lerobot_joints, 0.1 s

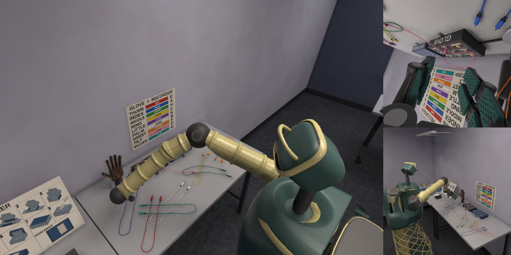R joints 111 -20 43 73 -95 -95 -42, 825 153 162, 51 -74 -45, 82 57 -1, 50. Torso joints 655. Base. Camera -9 565 1152, 58 -58 -58, -70 -72 3
{"j1.pos": 110.9, "j2.pos": -19.5, "j3.pos": 42.8, "j4.pos": 72.8, "j5.pos": -94.7, "j6.pos": -94.8, "j7.pos": -41.7, "grip.pos": 45, "t1.pos": 654.7, "forward.pos": 0.0, "left.pos": 0.0, "turn_left.pos": 0.0}

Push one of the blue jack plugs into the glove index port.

{"j1.pos": 107.5, "j2.pos": -19.9, "j3.pos": 43.1, "j4.pos": 73.6, "j5.pos": -105.4, "j6.pos": -95.4, "j7.pos": -42.2, "grip.pos": 45, "t1.pos": 654.5, "forward.pos": 0.0, "left.pos": 0.0, "turn_left.pos": 0.0}
